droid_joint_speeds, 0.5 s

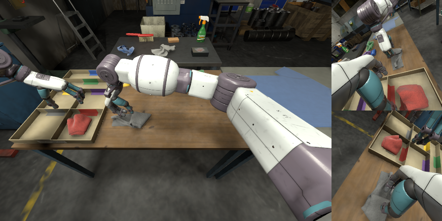R joints 98 6 -83 89 69 -86 0, 621 207 892, -3 -47 -88, 17 87 -47, 33, tips 21 31 153, 30 84 154, 6 85 154. L joints 99 81 -80 97 120 -65 -63, 624 479 961, -1 0 -100, -34 94 0, 92, tips 21 -2 153, 30 -114 155, 6 -114 154. Torso joints 455. Base. Head 0 50. Camera 205 0 1407, 64 0 -77, 0 -100 0

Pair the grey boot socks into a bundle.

[-0.20, 0.37, 0.20, 0.42, -0.20, 0.41, 0.22, 0.71, 0.000, 0.000, 0.000, 0.000, 0.003, 0.000, 0.000, 0.003, 0.000, 0.00, 0.00, 0.00, 0.00, 0.00, 0.00, 0.00, 0.23, 0.000, 0.000, 0.000, 0.000, 0.000, 0.000, 0.000, 0.000, 0.000, 0.000, 0.000, 0.000, 0.000, 0.00, 0.00]
